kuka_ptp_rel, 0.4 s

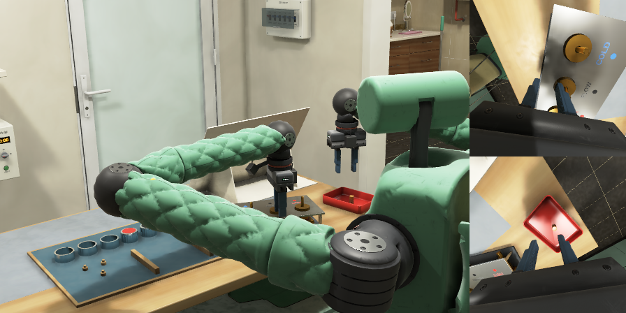R joints 116 97 -95 133 -78 107 84, 450 -520 121, 0 0 -100, -71 -71 0, 40. L joints 99 9 -86 116 100 -91 153, 498 -200 85, -1 0 -100, 72 -70 -1, 32. Torso joints 506. Camera -335 1214 737, 55 -79 -29, -83 -56 -3

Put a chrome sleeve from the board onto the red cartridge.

R: PTP_REL {A1 -0.16, A2 0.12, A3 -0.20, A4 0.12, A5 -0.27, A6 -0.26, A7 -0.06}
L: PTP_REL {A1 1.73, A2 -0.01, A3 1.63, A4 -0.72, A5 2.33, A6 -1.08, A7 -0.35}
SET_torso({t1 3.0})
